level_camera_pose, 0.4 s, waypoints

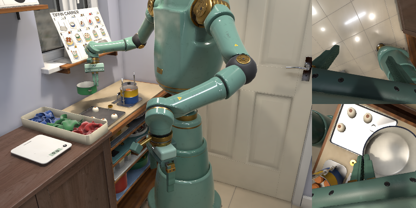R -369 529 1537, 7 93 -36, -98 0 -18, 4. L 2 530 677, 0 100 0, -41 0 91, 110. Base. Camera 1489, -1 40 92, 100 3 0
R408632634507593464402500482004 L500632419500600500459500591110 B500500500

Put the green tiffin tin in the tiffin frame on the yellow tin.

R420623642523593471422500438000
